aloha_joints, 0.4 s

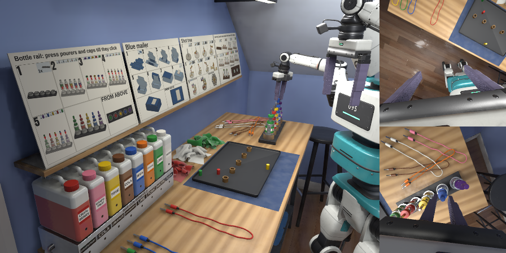R joints 65 126 -65 77 101 -93 22, 105 -748 1093, 4 -8 -100, -92 -38 0, 32. L joints 148 34 -98 88 -41 115 -118, 331 172 1338, 0 0 -100, 0 -100 0, 128. Torso joints 405. Base. Camera 886 967 1548, -11 -93 -34, -99 12 0
[2.581, 0.602, -1.705, 1.536, -0.712, 2.012, -2.061, 1.00, 1.139, 2.201, -1.136, 1.340, 1.765, -1.617, 0.387, 0.25, 0.405, 0.000, 0.000, 0.000]

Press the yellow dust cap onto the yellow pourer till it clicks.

[2.581, 0.601, -1.705, 1.536, -0.712, 2.012, -2.060, 1.00, 1.044, 2.193, -0.910, 1.402, 1.800, -1.756, 0.470, 0.19, 0.405, 0.000, 0.000, 0.000]
